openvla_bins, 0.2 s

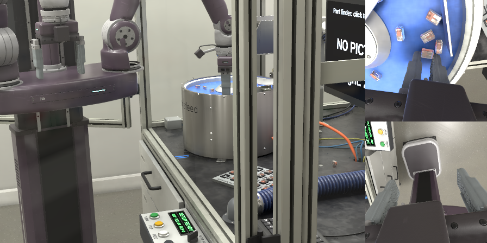R -302 -125 1508, 3 96 27, -88 16 -46, 94. L 145 -100 2026, 3 96 27, -11 27 -96, 17. Base. Camera 673, -4 -96 -27

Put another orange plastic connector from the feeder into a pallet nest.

128 128 128 128 128 128 255 128 114 124 128 128 128 38 128 128 128
